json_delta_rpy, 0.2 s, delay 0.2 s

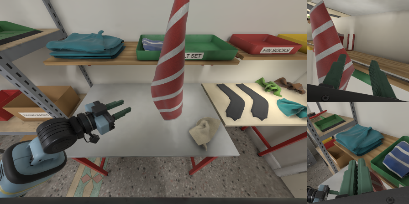R 540 -79 1332, 53 80 -28, 83 -55 0, 3. L 475 119 991, 71 -67 -23, 70 70 12, 40. Base. Head 0 46. Camera 199 0 1299, 70 0 -72, 0 -100 0

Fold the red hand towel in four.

{"right": {"position": {"x": 0.0, "y": -0.5, "z": 8.2}, "rotation": {"roll": 0.4, "pitch": -0.1, "yaw": 0.1}, "grip": 0.05}, "left": {"position": {"x": -3.3, "y": -2.2, "z": -2.2}, "rotation": {"roll": -2.0, "pitch": 0.8, "yaw": 0.1}}}
